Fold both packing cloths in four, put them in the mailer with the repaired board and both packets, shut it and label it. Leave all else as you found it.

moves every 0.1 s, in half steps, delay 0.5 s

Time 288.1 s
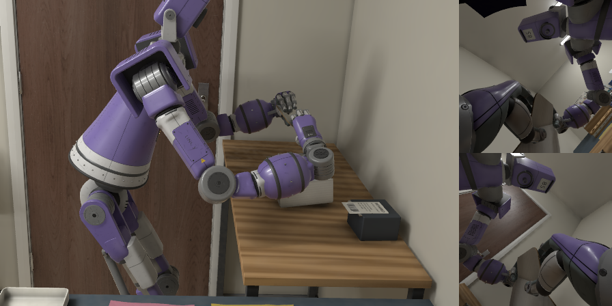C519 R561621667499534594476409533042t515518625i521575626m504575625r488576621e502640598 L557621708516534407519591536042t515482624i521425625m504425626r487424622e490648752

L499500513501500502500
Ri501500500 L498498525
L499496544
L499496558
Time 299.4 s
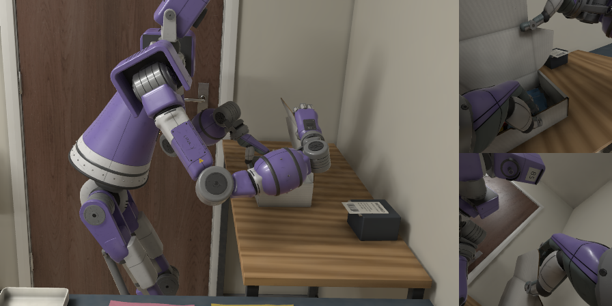C519 R562617668499537593488408536042t515518624i521576625m504575625r488576621e501640595 L534664676500594466400500500000t515461624i520448625m503449625r488450622e465658740

R496504499502500477500
R494504500501500479500t496501500
R494506500502500477500
R496506499502498477500t495500500i501498500
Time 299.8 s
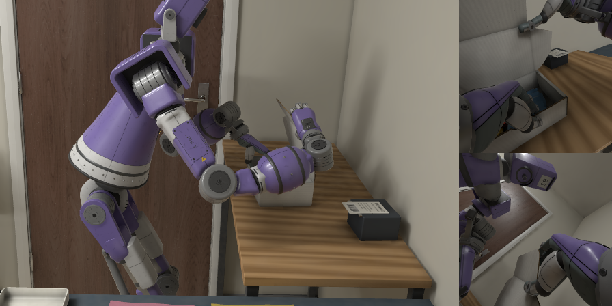C519 R561617669501536593473410535043t517518624i521576625m504575625r488576621e503639597 L534664676500594466400500500000t516461624i520447625m503449625r488451621e465658740

R496508499502498477500t494500500
R498508499502500477500
R498510499502500477500t493499500i502496500
R498510501500498477500t492498500 Lt500480491m502508496r501502499
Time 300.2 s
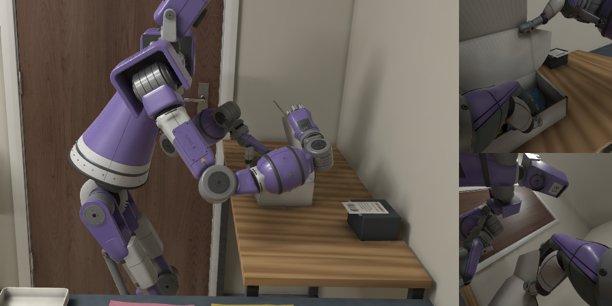C519 R560618669507534594459415534042t518519624i520576625m504575625r488576621e503639597 L534664676500594466400500500000t515461624i520447625m503449625r487451621e465658740

R498510501501498479500t492497500
R498510501501500481500t492496500i501495500
R498508501500500485500t492495499
R500506500499500488500i501495499
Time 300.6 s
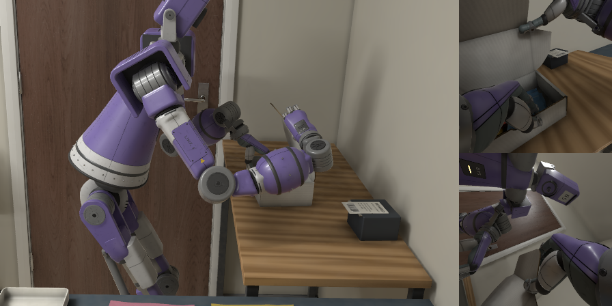C519 R559619668512530595446422532040t518521625i520577626m504575625r488576621e502640599 L534664676500594466400500500000t516460624i520447625m503449625r487451621e465658740

Rt493494499
R502504499
Rt494494500
Rt495494500
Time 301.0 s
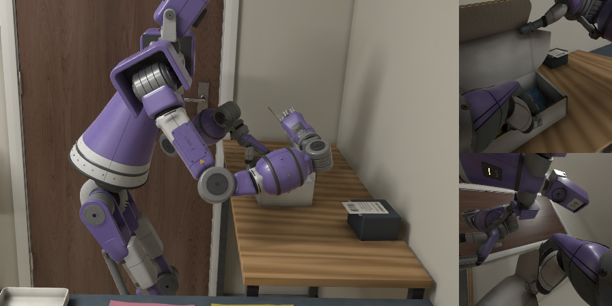C519 R559620668516527595436430531039t515521625i521576626m504575625r488576621e502641599 L534664676500594466400500500000t516460624i520447625m505449625r488451621e465658740

Rt496493500
hold
R502504499t496492500
R502508499i501498500
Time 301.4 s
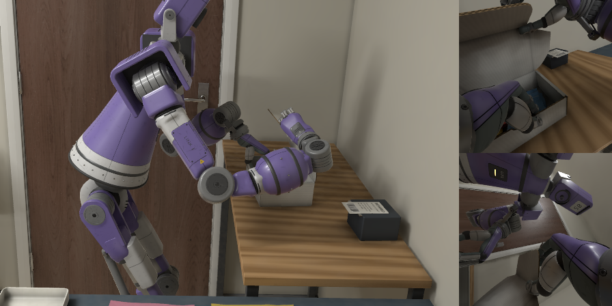C519 R558621669517527595433433531039t514521624i521574625m504575625r488576621e502641600 L534664676500594466400500500000t516460624i520447625m505449625r488451621e465658740

R500516500t497492501
R498520501
R500524500
R502524501t498497500
R502526501t501500500i501496500m500499500r500498500
R501526502t503508499i500494499m500498499r500495500
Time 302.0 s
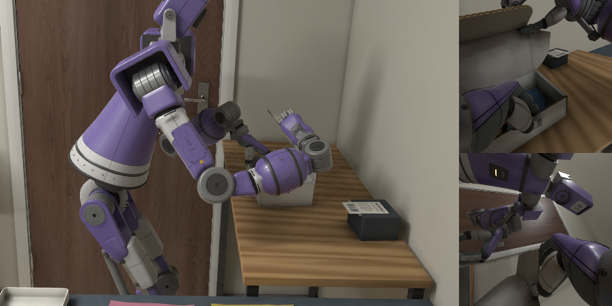C519 R558621668517527595433433531041t513519624i521575625m504575625r488576621e502641600 L534664676500594466400500500000t516460624i520447625m505449625r488451621e465658740

R502524501t504515498i499491499m500497499r500495500
R505524503t503519497i499488498m500496499e501498498
R507522502t501497501i500497500m500502501r500504500
R507518502t500491501i500497500m500503501
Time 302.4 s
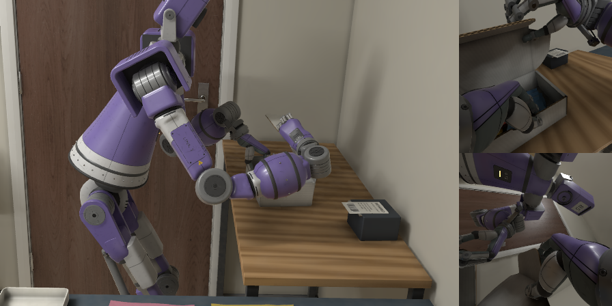C519 R558625668517526595433433531048t511513625i521578626m504575625r488576621e501642600 L534664676500594466400500500000t516460624i520447625m505449625r488451621e465658740

R505514503
R505510503
Ri501494500
hold
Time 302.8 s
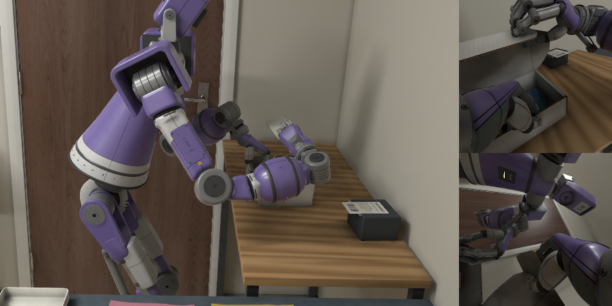C519 R558630668517526595433433531029t516529623i521576625m504572624r488571621e500643600 L534664676500594466400500500000t516460624i520447625m505449625r488451621e465658740

R501504502i501493499
hold
Ri500493499
R498496501
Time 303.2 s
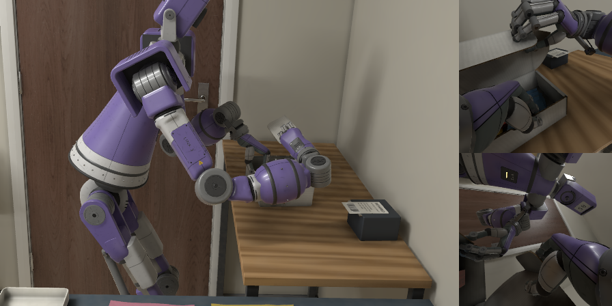C519 R559632668517526595433433531043t515519624i520578626m504575625r488575621e501643601 L534664676500594466400500500000t516460624i520447625m505449625r488451621e465658740

R494486500i500493499
R492478492500500500500
R493474481
R496478470 Lt499480492r500501499
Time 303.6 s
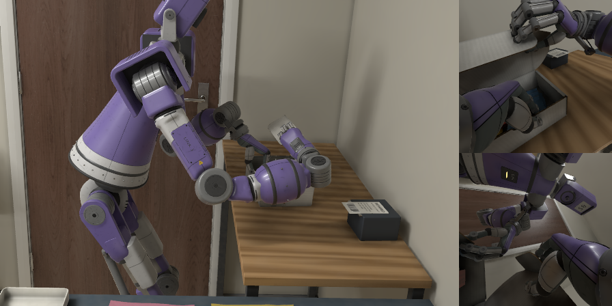C519 R559632669517527595433433531042t515518624i521577625m504575625r488575621e501642601 L534664676500594466400500500000t516460624i520447625m505449625r488451621e465658740

R500484461
R502492454501500502500i500497500
R505496455500502506500i500498500
R507496455500506515500i500499500
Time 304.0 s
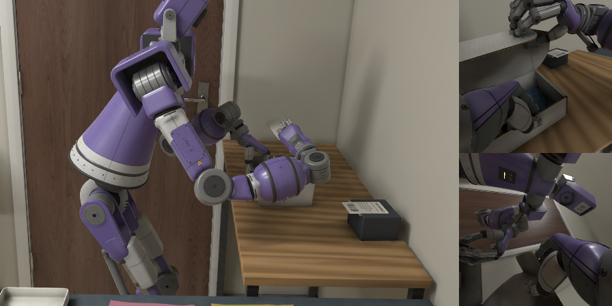C519 R558628668517527595432433531041t515518624i521574625m504575625r488575621e500643600 L534664676500594466400500500000t516460624i520447625m505449625r488451621e465658740

R507498457500508523500i499500500
R509496454499510529500i500503500
R509496456499512529500e481492468
R510494460499514529500i500503500
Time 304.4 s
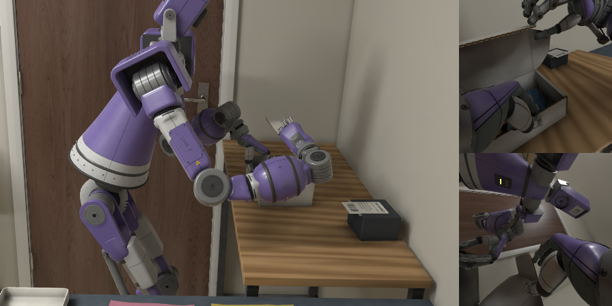C519 R558625659517527595433432531040t515518624i521572625m504575625r488575621e499641596 L534664676500594466400500500000t516461624i520447625m505449625r487451620e465658740

R511496464500514533500
R511496472501514535500
R512496482500514533500
R511496487498514533500
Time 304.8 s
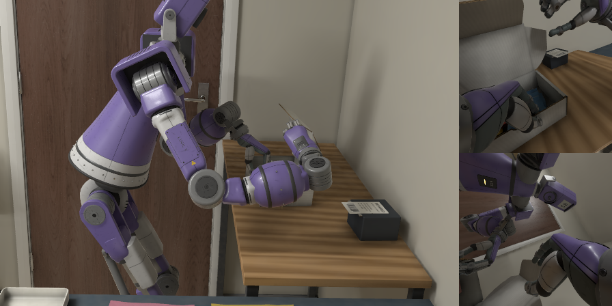C519 R560625649518530594448422535041t515518624i521573625m504575625r488575621e497640591 L534664676500594466400500500000t516461624i520447625m505449625r487451620e465658740

R510496489500514533500
R508496492500514533500
R508496492500514533500e481490474
R508496492500514533500
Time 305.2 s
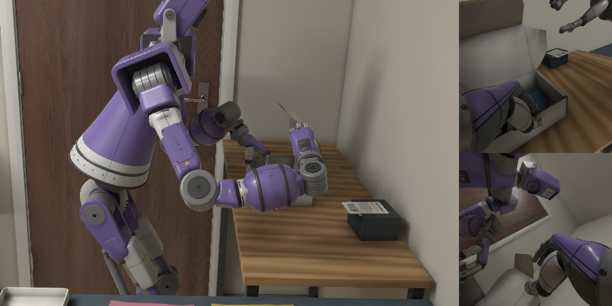C519 R562624642520535592472412539042t515518624i521575625m504575625r488575621e492639585 L534664676500594466400500500000t516461624i520447625m505449625r487451620e465658740

R510498491500514533500
R509498496500514533500 Lm499509495r501500500
R508498498498514533500
R508498498498514533500
